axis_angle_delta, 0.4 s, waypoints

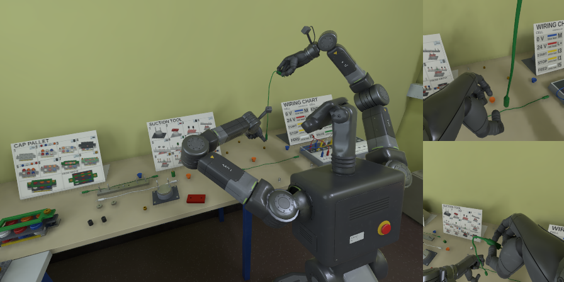R 537 -53 1301, 0 64 -77, 100 0 0, 2, tips 17 34 106, 19 56 107, 6 45 63, -10 42 56, -22 42 51. L 537 26 995, 1 -56 -83, -100 0 -1, 19, tips 16 -23 106, 17 -70 108, 6 -43 74, -10 -40 66, -22 -39 60. Base. Camera -323 524 1496, 86 -23 -46, -29 -96 -6

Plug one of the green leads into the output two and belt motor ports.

right position: 0.0 0.0 0.0; gripper: 0.0; thumb: 0.0 0.4 -0.2; index: 0.1 -0.4 -0.2; middle: 0.0 -0.1 0.0; ring: 0.0 0.0 0.0; little: 0.0 0.0 0.0
left position: -0.4 -1.1 -0.1; rotation: -0.64 0.77 0.00 2.5; gripper: 1.9; thumb: 0.0 0.0 0.0; index: 0.0 0.0 0.0; middle: 0.0 -0.1 0.0; ring: 0.0 0.0 0.0; little: 0.0 0.0 0.0
base: 0.0 0.0 0.0
